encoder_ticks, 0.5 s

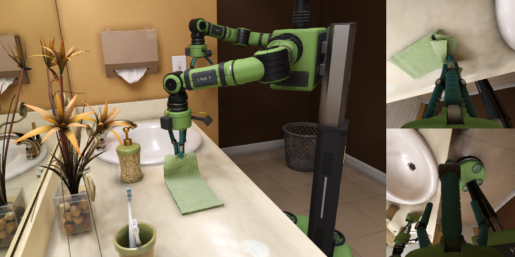R joints 96 3 -78 70 -88 103 -111, 496 42 1055, 0 0 -100, 0 -100 0, 102. L joints 94 105 -104 99 87 -79 43, 290 568 892, 0 0 -100, 76 -66 0, 8. Torso joints 724. Camera -198 1319 1272, 48 -82 -32, -87 -49 -4
3138,2079,1157,2850,1042,3222,779,102,3114,3241,862,3172,3042,1145,2541,8,724

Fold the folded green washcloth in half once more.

3138,2078,1156,2848,1041,3221,778,102,3126,3364,871,3045,3053,1130,2292,5,725
